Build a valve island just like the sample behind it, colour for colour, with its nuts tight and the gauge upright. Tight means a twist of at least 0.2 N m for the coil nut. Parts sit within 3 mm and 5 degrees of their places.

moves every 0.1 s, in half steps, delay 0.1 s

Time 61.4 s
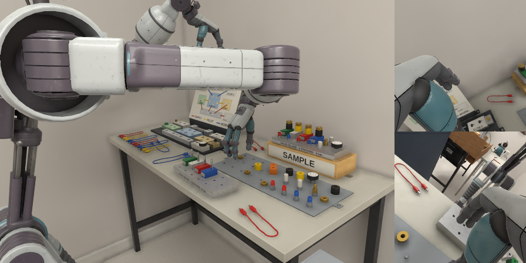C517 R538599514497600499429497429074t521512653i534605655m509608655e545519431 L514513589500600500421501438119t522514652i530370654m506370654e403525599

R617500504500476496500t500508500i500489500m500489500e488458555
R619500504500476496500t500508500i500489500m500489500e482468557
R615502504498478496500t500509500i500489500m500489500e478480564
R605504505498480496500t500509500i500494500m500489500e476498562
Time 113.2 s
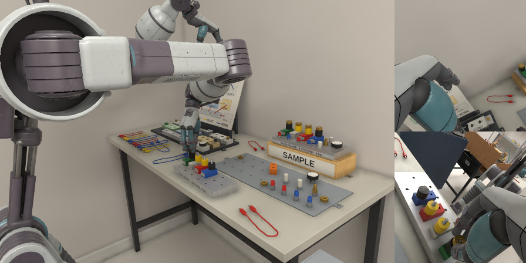C517 R487605546498600495450495414015t521540653i534574655m508576654e525517475 L514513589501600500421501438119t522514652i530370654m506370654e403525599

R502498496502614502500
R502498496504614502500
R502498496504614504500
R502498496504610504500e548480380
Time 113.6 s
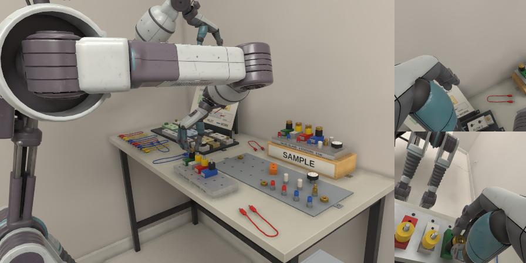C517 R487605546496600498402496479015t521540653i534574655m508576654e537519454 L514513589501600500421501438119t522514652i530370654m506370654e403525599

R500498496504604504500
R500498498504596502500
R498498498504582502500
R498498498506566500500
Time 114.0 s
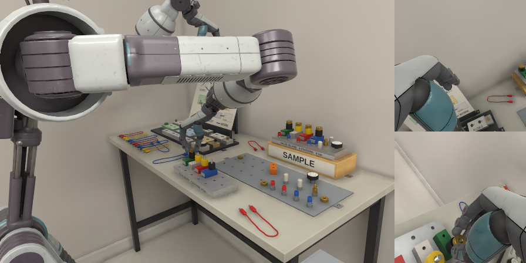C517 R487605545495600501415495553015t521540653i534574655m508576654e545511435 L514513589501600500421501438119t522514652i530370654m506370654e403525599

R498496498506542500500
hold
R500498500
hold
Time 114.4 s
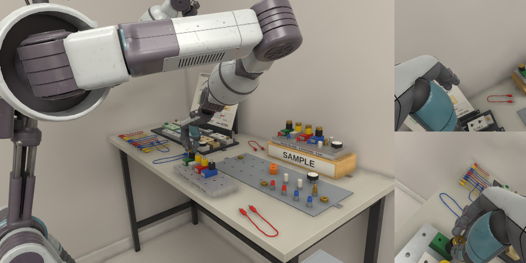C517 R487605545496600505437494577015t521540653i534574655m508576654e545497434 L514513589501600500421501438119t522514652i530370654m506370654e403525599

Rt501508498i499495498m500496499
Rt500503499i500498499m500498499
R500498500500496500500t500499500i500499500m500500499
R500500502500480500500i500501500m500501500
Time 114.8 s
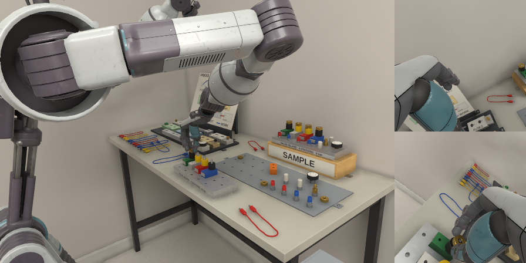C517 R487605545496600505437494577015t521539653i534574655m508576654e545497433 L514513589501600500421501438119t522514652i530370654m506370654e403525599

R502502500500458500500
R504502500498436502500t500500499i500502500m500502501
R504500502498418502500t500498500i500503500m500503500
R500500504498406502500t500496500i499504500m500505500
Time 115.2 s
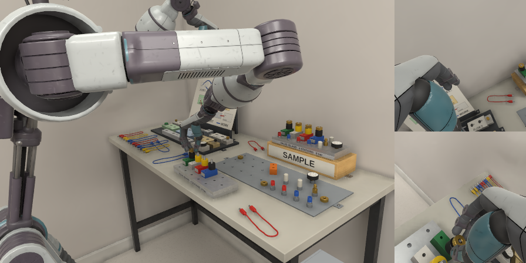C517 R487605545495600504414494550019t521538653i534577655m508578655e545515435 L514513588500600500421501438119t522514652i530370654m506370654e403525599

R498500504498398500500m500505499
R496500504498390500500m500503500
R496500504498386498500i500502500m500499500
R496502504498384498500e437490627
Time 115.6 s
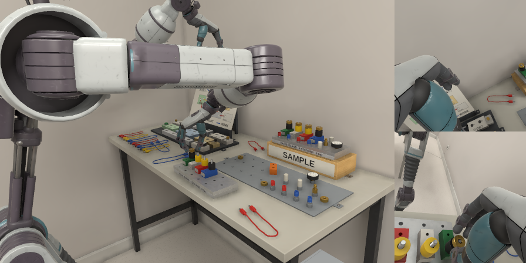C517 R487605546493600501401493487027t521534653i533580655m508583654e539521450 L514513589500600500421501438119t522514652i530370654m506370654e403525599

R498500504496386496500
R498500504496386496500
R496500502498386496500t500501500m501500500
R496500500498384494500i500499500
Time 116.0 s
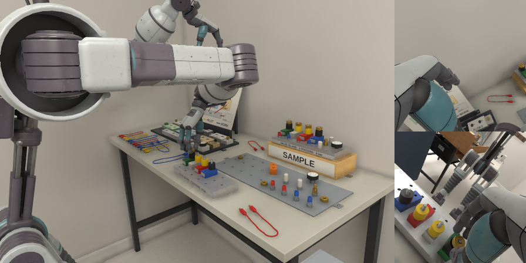C517 R487605546494600495452493412027t521534653i533582655m508581654e524518476 L514513589500600500421500438119t522514652i530370654m506370654e403525599

R496498500500384494500e458456555
R496500500500386496500
R498498500500386496500
R498500498500386496500
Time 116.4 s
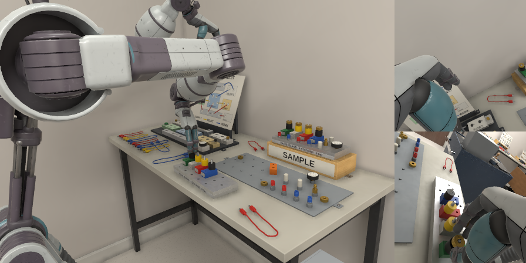C517 R487605546500600494523494403026t521535653i533581655m509581654e519511483 L514513589500600500421501438119t522514652i530370654m506370654e403524599

R500498498500386496500e498432502
R500498498502384496500
R498498498502384498500
R498498496500386500500e542470445
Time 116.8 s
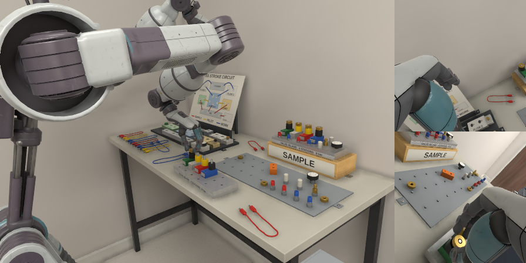C517 R487606546505600496587493452026t521535653i533581655m509581654e519499483 L514513589500600500421500438119t522514652i530370654m506370654e403525599

R500498494500386500500e568514411
R502502494502386500500e580528390
R504500496504386502500
R502500498504388502500
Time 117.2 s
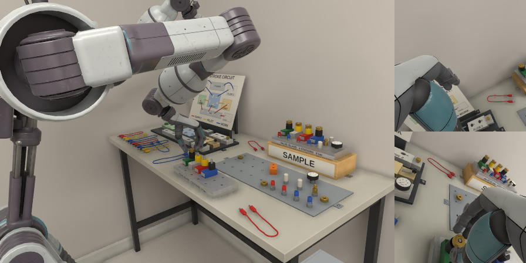C517 R486605546507600500594493532026t521535653i533581655m509581654e530498468 L513513589501600500421501438119t522514652i530370654m506370654e403525599

R500496498504390502500
R498498496502394502500
R502500494502402504500e533480407
R504500496500408504500e532504414
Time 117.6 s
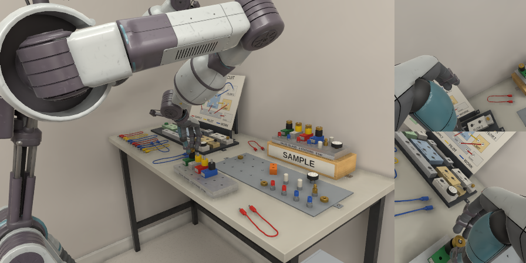C517 R486606546505600505543493590026t521535653i533581655m509581654e539489449 L513513589501600500421501438119t522514652i530370654m506370654e403525599

R506502496500416504500e522506436
R504498500502424506500e502476476
R502496502502444504500e490460505
R500498502502472504500
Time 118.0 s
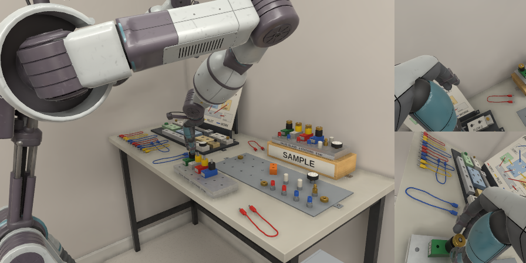C517 R487606545500600506483494598026t521535653i533581655m509581654e542486438 L514513588501600500421501438119t522514652i530370654m506370654e403525599

hold
hold
hold
hold
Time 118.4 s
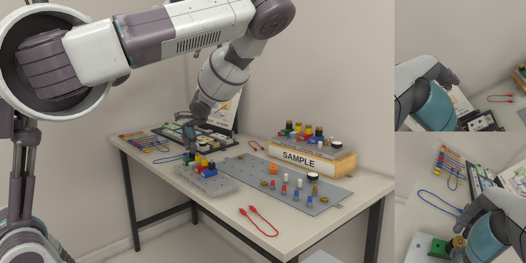C517 R487606546498600507471493595026t521535653i533581655m509581654e541483439 L513513589501600500421501438119t522514652i530370654m506370654e403525599

R500498500500502500500t500502500i500497500m500498500e502506496
R498498500500506500500t500505500i500494500m500495500e509522485
R496500500500520500500i500494500e522564464
R498504498498538500500t500505500m500495500
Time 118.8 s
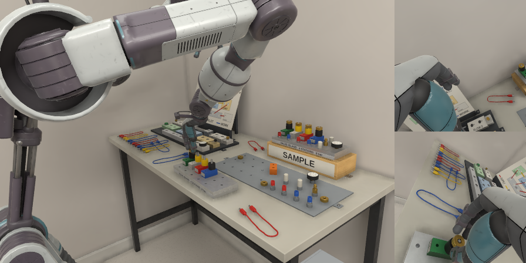C517 R487605546498600507474493596020t521537653i533577655m509578654e544489435 L513513589501600500421501438119t522514652i530370654m506370654e403525599

R502502498500560498500t501503499i500499499m500499499
R500500500500576498500t501506498i500498498m499497498
R498500500502586498500t501509497i499496498m499496498e497594514
R496498502502590498500t501507498i499494498e484556553
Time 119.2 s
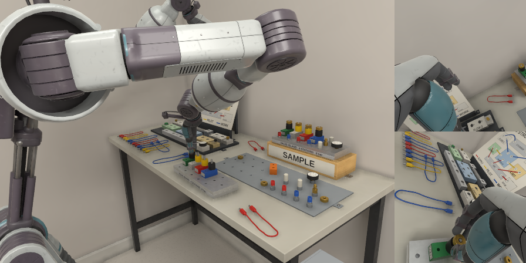C517 R487606545500600506520494598016t521540653i534576654m509578654e546510432 L514513588500600500421501438119t522514652i530370654m506370654e403525599

R496498504502592498500m500495498e474538580
R498500504500600496500
R498500504498608496500t501507498
R498500504498612496500i499495499m500497499
